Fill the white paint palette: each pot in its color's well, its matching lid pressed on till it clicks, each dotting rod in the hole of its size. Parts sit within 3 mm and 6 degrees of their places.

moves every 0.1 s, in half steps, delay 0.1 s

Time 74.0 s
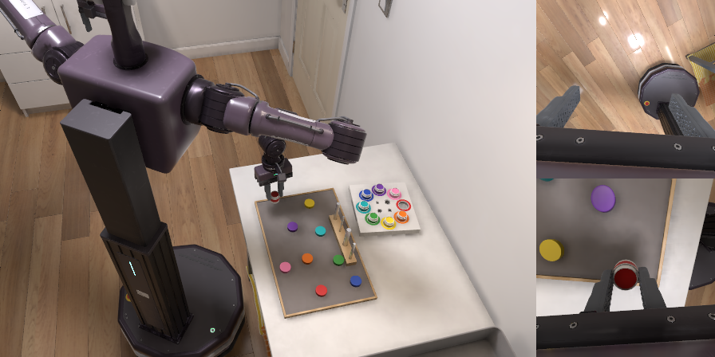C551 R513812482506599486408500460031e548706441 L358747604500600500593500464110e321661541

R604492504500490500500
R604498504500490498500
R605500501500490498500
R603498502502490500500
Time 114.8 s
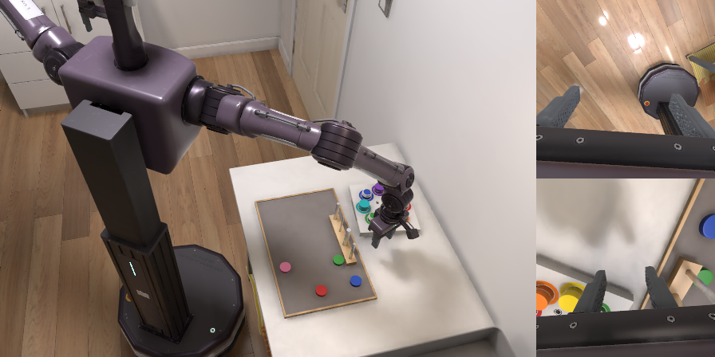C551 R591812440500600500417500444047e540689422 L359747604500600500593500464110e321661541

R457500441500538500500
R455502442500538500500
R455506440500538500500
R455512442500536500500e478498473
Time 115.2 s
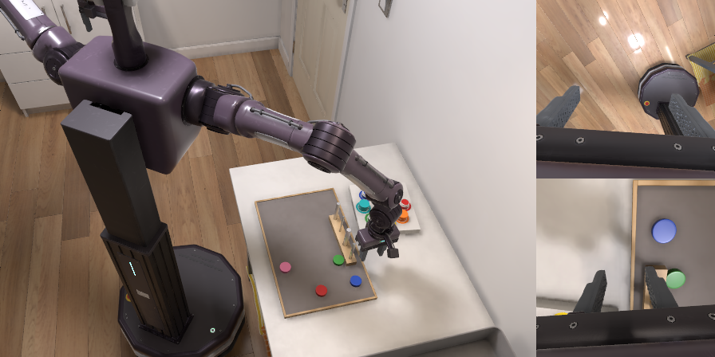C551 R581813427500600499404500471047e534684416 L359747604500600500593500464110e321661541

R460522447500530500500
R466530456502522500500
R478530473500512500500
R490526489500504500500
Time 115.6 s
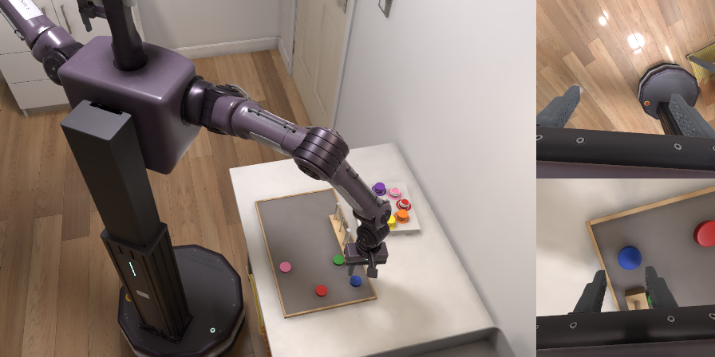C551 R573818416500600500400500494047e531684411 L359747604500600500593500464110e321661541

R497514494
R500502498500500500500
hold
hold
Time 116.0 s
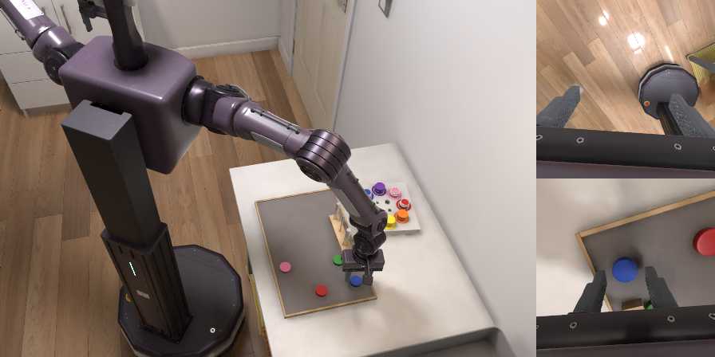C551 R572821415500600500400500496047e532686412 L359747604500600500593500464110e321661541

R498514498
R498526500500500500477
R500524500
R500514498
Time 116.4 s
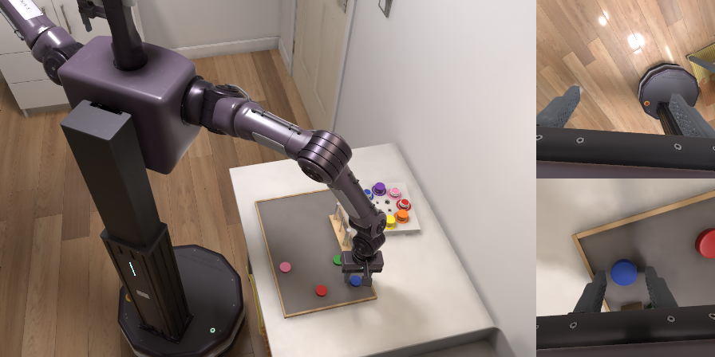C551 R572824415500600500400500496047e534688413 L359747604500600500593500464110e321661541

hold
hold
hold
hold
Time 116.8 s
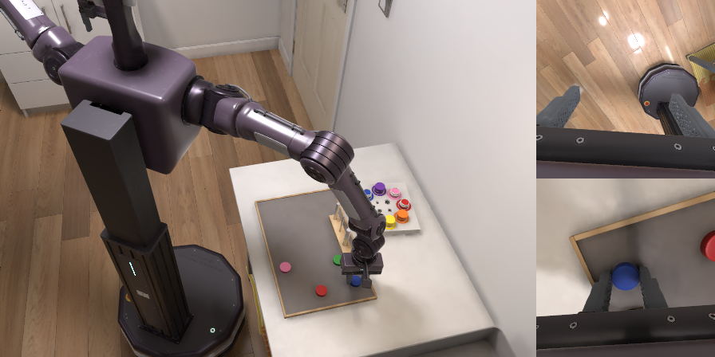C551 R572826415500600500400500496033e535690414 L359747604500600500593500464110e321661541

hold
hold
R500502498
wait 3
R502488500
